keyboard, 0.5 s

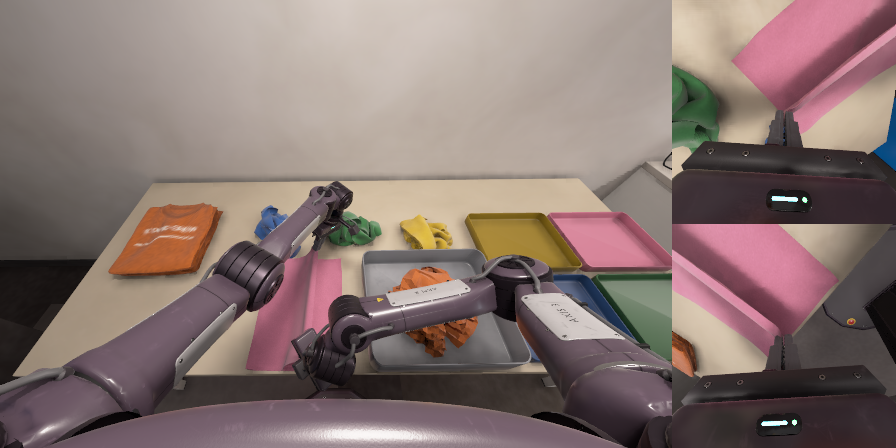R -83 661 125, -34 92 19, 53 36 -77, 2. L -70 663 454, -34 92 -19, -59 -37 -72, 2. Base. Head 0 50. Camera 761, -1 77 64, 100 1 0

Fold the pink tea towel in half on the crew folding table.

R> d33 f38 k4 q4 l9 x2 L> d30 f36 s6 i5 e3 l9 x2
